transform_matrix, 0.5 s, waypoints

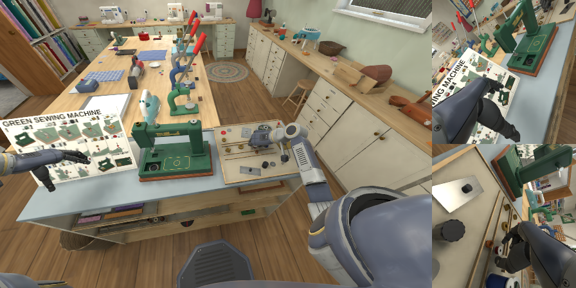R 551 -321 28, 43 -14 -89, 31 95 0, 19, tips 15 23 125, 15 70 126, 6 44 74, -10 40 66, -21 39 59. L 448 435 174, 0 0 -100, -79 62 0, 96, tips 15 12 123, 21 -106 124, 4 -106 125, -13 -107 122, -28 -104 102. Base. Head -11 50. Camera 109 -15 625, 63 -13 -76, -20 -98 0
right matrix: -0.847 0.307 0.434 0.551 0.272 0.952 -0.142 -0.321 -0.456 -0.002 -0.890 0.028; gripper: 0.019; thumb: 0.015 0.023 0.125; index: 0.015 0.070 0.126; middle: 0.006 0.044 0.074; ring: -0.010 0.040 0.066; little: -0.021 0.039 0.059
left matrix: -0.616 -0.788 0.002 0.448 -0.788 0.616 0.000 0.435 -0.001 -0.001 -1.000 0.174; gripper: 0.096; thumb: 0.015 0.012 0.123; index: 0.021 -0.106 0.124; middle: 0.004 -0.106 0.125; ring: -0.013 -0.107 0.122; little: -0.028 -0.104 0.102
base: 0.000 0.000 0.000
head: -0.200 0.869

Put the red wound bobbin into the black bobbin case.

right matrix: -0.847 0.307 0.433 0.551 0.272 0.952 -0.142 -0.319 -0.456 -0.002 -0.890 0.022; gripper: 0.017; thumb: 0.015 0.026 0.125; index: 0.015 0.068 0.126; middle: 0.007 0.044 0.074; ring: -0.010 0.041 0.066
left matrix: -0.608 -0.794 -0.005 0.447 -0.794 0.608 0.002 0.435 0.001 0.005 -1.000 0.175
